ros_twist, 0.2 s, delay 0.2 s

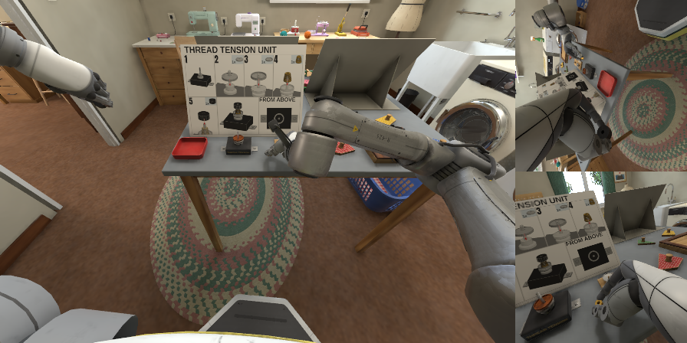R 565 0 834, 38 60 -71, 84 -54 0, 1, tips 17 39 134, 17 65 135, 7 49 68, -11 47 60. L 553 467 981, 64 30 -71, -10 94 32, 12, tips 15 -30 134, 16 -69 135, 7 -49 69, -11 -46 61. Base. Head 5 46. Camera 135 8 1182, 69 5 -72, 8 -100 0

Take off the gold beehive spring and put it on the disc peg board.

right_twist: {linear: {x: 0.002, y: -0.001, z: -0.024}, angular: {x: 0.00, y: 0.00, z: 0.00}}
right_gripper: {position: 0.000}
right_thumb: {thumb_x: 0.000, thumb_y: 0.000, thumb_z: 0.000}
right_index: {index_x: 0.000, index_y: 0.000, index_z: 0.000}
right_middle: {middle_x: 0.000, middle_y: 0.000, middle_z: 0.000}
right_ring: {ring_x: 0.000, ring_y: 0.000, ring_z: 0.000}
left_twist: {linear: {x: 0.000, y: 0.000, z: 0.000}, angular: {x: 0.00, y: 0.00, z: 0.00}}
left_gripper: {position: 0.000}
left_thumb: {thumb_x: 0.000, thumb_y: 0.000, thumb_z: 0.000}
left_index: {index_x: 0.000, index_y: 0.000, index_z: 0.000}
left_middle: {middle_x: 0.000, middle_y: 0.000, middle_z: 0.000}
left_ring: {ring_x: 0.000, ring_y: 0.000, ring_z: 0.000}
cmd_vel: {linear: {x: 0.000, y: 0.000}, angular: {z: 0.00}}
head: {pan: 0.00, tilt: 0.00}
